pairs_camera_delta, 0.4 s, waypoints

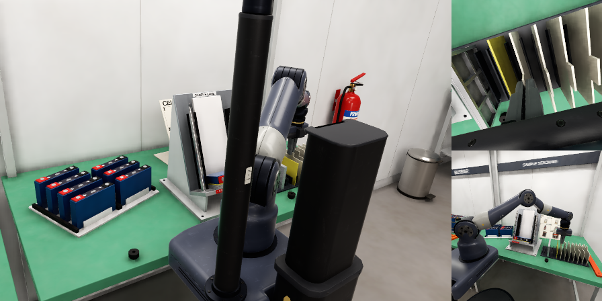R 266 4 1514, -8 91 40, 81 -17 56, 2. Base. Camera 704, 8 -91 -40

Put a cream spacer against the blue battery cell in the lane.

position x=+4 y=-98 z=-54 rotation rx=+1.1 ry=+2.9 rz=+7.0 grip=-2 | base forward=+0 left=+0 turn_left=+0.0
